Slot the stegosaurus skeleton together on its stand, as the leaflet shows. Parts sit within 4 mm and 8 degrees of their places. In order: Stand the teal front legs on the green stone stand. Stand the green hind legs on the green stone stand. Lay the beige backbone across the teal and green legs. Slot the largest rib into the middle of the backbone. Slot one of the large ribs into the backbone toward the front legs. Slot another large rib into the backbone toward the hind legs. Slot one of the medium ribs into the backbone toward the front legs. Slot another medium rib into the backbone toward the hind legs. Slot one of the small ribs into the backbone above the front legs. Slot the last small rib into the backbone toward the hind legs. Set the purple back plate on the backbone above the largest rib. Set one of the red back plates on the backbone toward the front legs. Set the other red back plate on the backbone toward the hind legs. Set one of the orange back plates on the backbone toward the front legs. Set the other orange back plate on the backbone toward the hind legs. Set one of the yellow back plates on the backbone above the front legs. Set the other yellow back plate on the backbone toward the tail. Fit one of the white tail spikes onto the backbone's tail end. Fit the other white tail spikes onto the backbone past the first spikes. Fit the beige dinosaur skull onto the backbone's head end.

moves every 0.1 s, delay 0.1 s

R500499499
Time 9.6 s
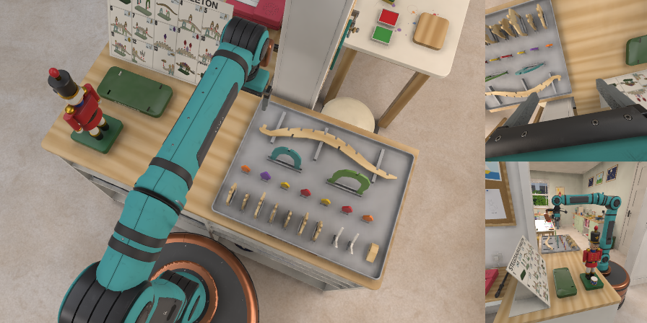C569 R504718374500600500408500539110

R501500498500502500500
R503501497500504500494
R506504495500509500500
R509506492500513500494
R513509490500517500500
R515510489500520500495
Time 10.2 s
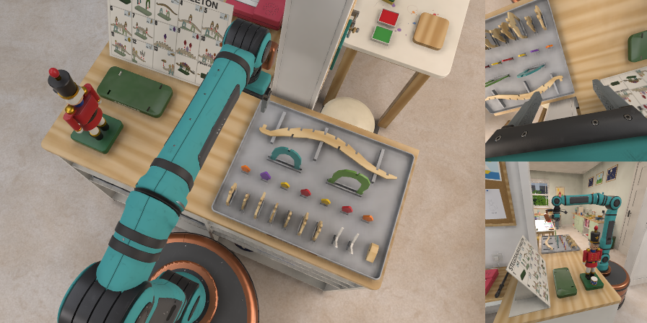C569 R505720373500600500411500546098

R516511488500523500500
R517512488500524500494
R518512488500524499500
R518512488500524499495
R518513488500524499500
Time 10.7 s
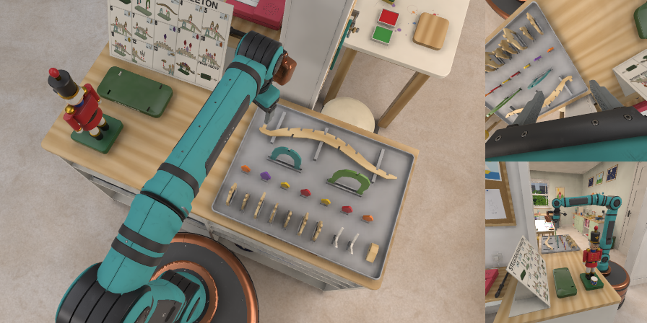C569 R512724369500600500428500569087

R519513488500524500494
R519513488500524500500
R519513487500524500495
R518513486500524500500
R518513486500524499494
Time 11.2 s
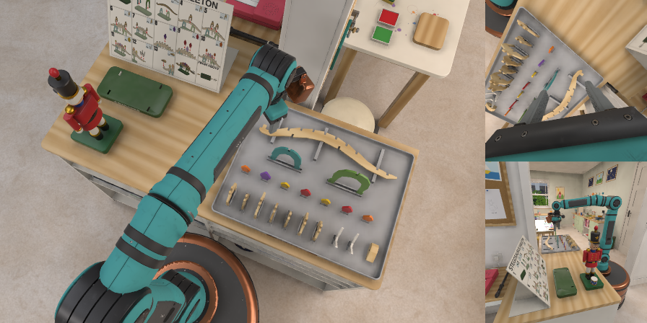C569 R519729365500600500454500589071

R519513487500524499500
R519513487500524499495
R519513487500524500500
R518513488500524500494
R518512488500524500500
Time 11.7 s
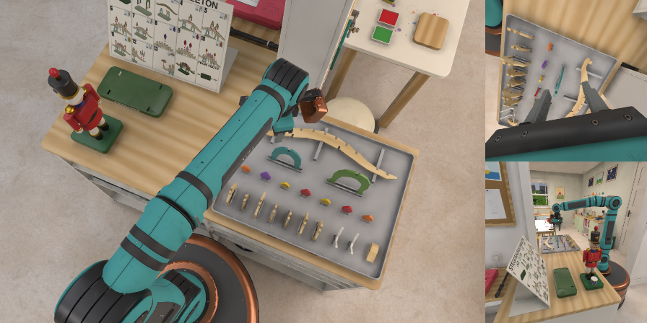C569 R527735360500600500485500599060

R518512488500524500495
R518512489500524500500
R517512489500524499497
R515511490499522499500
R513510490499519499500
